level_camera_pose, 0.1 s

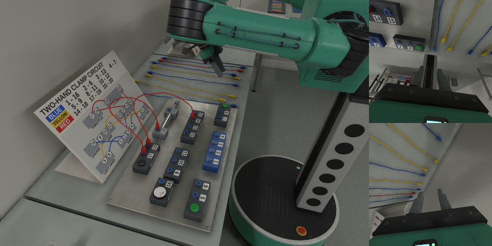R -69 477 1154, -64 72 25, -74 -51 -43, 38. L 148 508 927, 50 85 -16, 32 -1 95, 35. Base. Camera 684, 0 65 76, 100 1 0
R483619539436572525426449457038 L537627482550585484532499595035 B500500500

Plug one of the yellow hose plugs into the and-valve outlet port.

R479619539434570526431456443041 L538632484556581483531499595035
